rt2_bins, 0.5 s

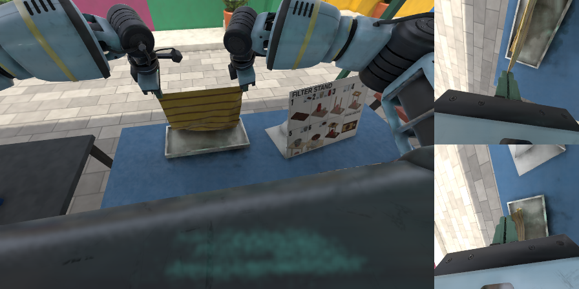R 579 -190 274, 30 -28 -91, -95 -1 -31, 2. L 582 119 280, 31 6 -95, -95 0 -31, 2. Base. Camera 125 -12 597, 56 -9 -83, -16 -99 0

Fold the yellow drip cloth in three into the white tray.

0 85 129 91 129 123 128 254 85 128 89 128 124 128 255 128 128 128
